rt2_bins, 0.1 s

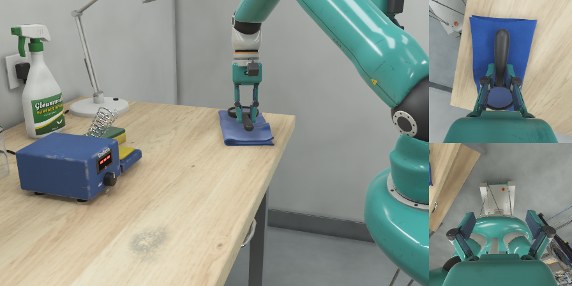R 408 -51 1086, 0 0 -100, 0 -100 0, 96. L 534 242 923, -16 7 -98, 42 91 0, 20. Camera -407 833 1270, 83 -44 -35, -47 -88 0

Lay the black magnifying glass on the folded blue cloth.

0 128 128 128 128 128 128 0 128 128 124 128 128 128 255
